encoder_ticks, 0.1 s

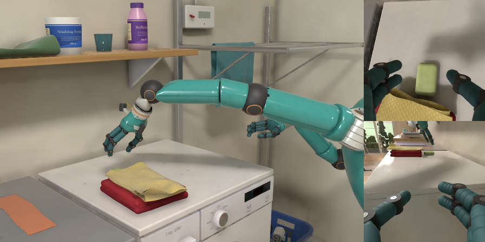R joints 64 15 -21 116 60 -60 68, 472 150 922, 20 96 -17, 98 -19 8, 39, tips 0 -28 145, 12 28 146, -12 28 147. L joints -40 136 29 28 -24 57 -127, 623 694 948, 53 17 -83, 5 -99 -16, 65, tips 0 41 146, 12 -40 147, -12 -41 147. Torso joints 333. Camera -362 1394 1317, 69 -69 -23, -71 -71 0
2777,2213,1812,3370,2730,1363,2818,39,0,-28,145,12,28,146,-12,28,147,1597,3593,2383,2371,1771,2697,597,65,0,41,146,12,-40,147,-12,-41,147,333

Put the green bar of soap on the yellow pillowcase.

2777,2213,1811,3368,2731,1363,2817,39,0,-29,145,12,27,146,-12,27,146,1538,3608,2407,2335,1805,2694,581,65,0,42,146,12,-41,147,-12,-41,147,333
